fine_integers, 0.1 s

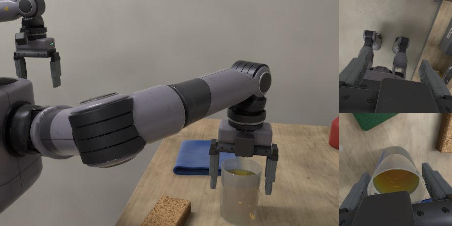R 70 -626 73, 0 1 -100, 0 100 1, 94. L 338 -51 187, 0 0 -100, 0 -100 0, 94. Camera -564 -612 426, 93 19 -32, 20 -98 0
6989,-62563,7289,63,-31406,-154,9389,33764,-5124,18686,31414,-5,-8,9400

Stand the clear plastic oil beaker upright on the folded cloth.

6987,-62562,6589,70,-31413,-145,9389,33770,-5113,18683,31415,-2,-6,9400
